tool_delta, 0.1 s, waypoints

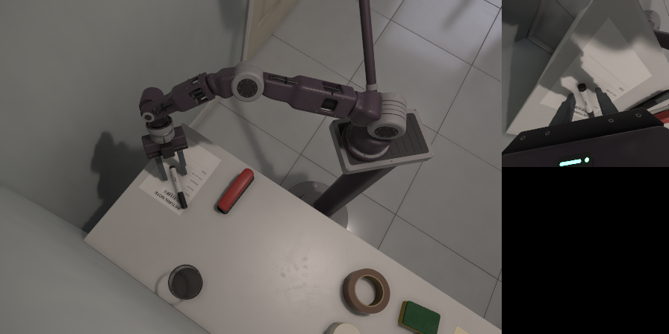R -128 1025 363, 15 91 -40, 94 0 34, 47. Camera 1844, 9 93 35, 100 -9 0

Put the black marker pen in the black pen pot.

R500500499500500501460
